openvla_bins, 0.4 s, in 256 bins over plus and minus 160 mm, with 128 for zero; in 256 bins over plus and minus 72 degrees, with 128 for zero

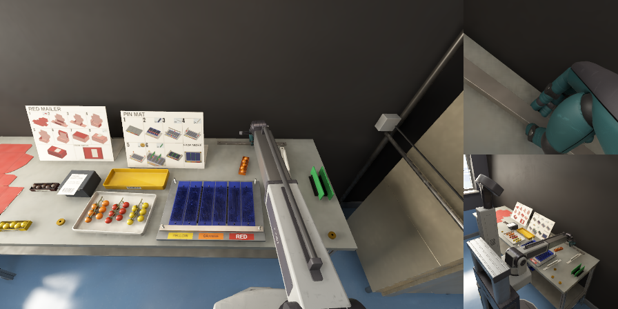R 123 -76 1213, 0 70 71, 2 -71 70, 16, tips 15 31 121, 23 62 123, 7 62 122, -8 29 70, -17 29 64. Base. Head 1 46. Camera 832, 0 -70 -72

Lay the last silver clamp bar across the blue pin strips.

128 99 98 128 128 128 4 128 128 128 128 128 128 128 128 128 128 128 128 128 128 128 128 128 128 128 128
